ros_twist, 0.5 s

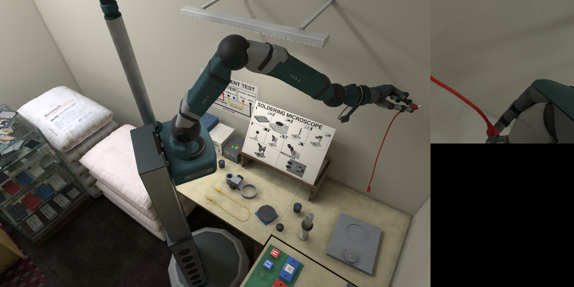R 733 -295 1545, 52 -84 -16, 85 51 10, 1, tips 15 35 125, 16 57 125, 7 45 63. Base. Camera -25 -762 2156, 17 67 -72, 94 -33 -9

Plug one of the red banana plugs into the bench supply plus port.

twist: {linear: {x: -0.104, y: -0.024, z: 0.103}, angular: {x: -0.15, y: -0.12, z: -0.09}}
gripper: {position: 0.000}
thumb: {thumb_x: 0.000, thumb_y: 0.000, thumb_z: 0.000}
index: {index_x: 0.000, index_y: 0.000, index_z: 0.000}
middle: {middle_x: 0.000, middle_y: 0.000, middle_z: 0.000}
cmd_vel: {linear: {x: 0.000, y: 0.000}, angular: {z: 0.000}}
